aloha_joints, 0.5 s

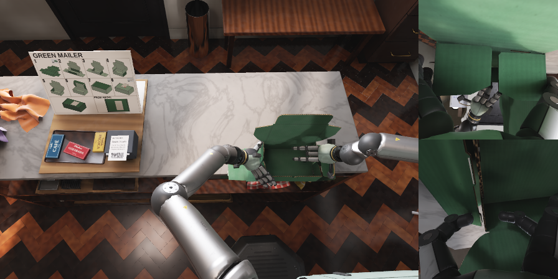R joints 84 37 -114 103 -48 -27 60, 561 -148 917, 36 10 -93, -1 99 10, 38, tips 0 -32 128, 23 99 133, 0 23 130, -23 102 129. L joints 63 40 -103 79 -22 29 -47, 536 57 891, 1 -82 -58, 100 2 -1, 126, tips 0 98 129, 23 -98 131, 0 -94 134, -23 -101 131. Torso joints 865. Base. Camera 200 338 1940, 40 -2 -92, -4 -100 1
[1.106, 0.696, -1.792, 1.382, -0.376, 0.500, -0.818, 1.00, 0.000, 0.098, 0.129, 0.023, -0.098, 0.131, 0.000, -0.094, 0.134, -0.023, -0.101, 0.131, 1.461, 0.642, -1.988, 1.794, -0.838, -0.472, 1.048, 0.30, 0.000, -0.032, 0.128, 0.023, 0.099, 0.133, 0.000, 0.023, 0.130, -0.023, 0.102, 0.129, 0.865, 0.000, 0.000, 0.000]

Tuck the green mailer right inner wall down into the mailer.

[1.102, 0.697, -1.793, 1.383, -0.369, 0.497, -0.826, 1.00, 0.000, 0.095, 0.131, 0.023, -0.098, 0.131, 0.000, -0.095, 0.134, -0.023, -0.101, 0.129, 1.549, 0.882, -1.876, 1.878, -0.884, -0.110, 0.968, 0.42, 0.000, -0.037, 0.133, 0.023, 0.102, 0.129, 0.000, 0.033, 0.132, -0.023, 0.102, 0.130, 0.865, 0.000, 0.000, 0.000]
